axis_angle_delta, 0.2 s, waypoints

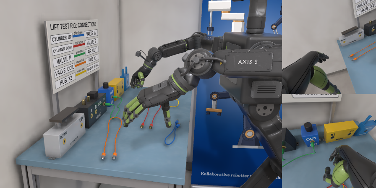R 486 -402 90, 14 46 -87, 64 -72 -28, 10, tips 18 29 106, 18 64 107, 6 43 74, -10 40 66, -21 39 60. L 434 340 204, 13 -21 -97, -99 0 -14, 96, tips 15 12 123, 21 -106 124, 4 -106 125, -13 -107 122, -28 -104 102. Base. Camera 449 1017 487, 1 -96 -29, -100 -1 0

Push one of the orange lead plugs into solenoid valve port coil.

right position: -1.6 -0.1 0.0; rotation: -0.10 -0.10 0.99 9.6; gripper: 1.0; thumb: 0.0 0.0 0.0; index: 0.0 0.0 0.0; middle: 0.0 0.0 0.0; ring: 0.0 0.0 0.0; little: 0.0 0.1 0.0
left position: 0.0 0.0 0.0; rotation: -0.91 0.39 0.17 0.1
base: 0.0 0.0 0.0
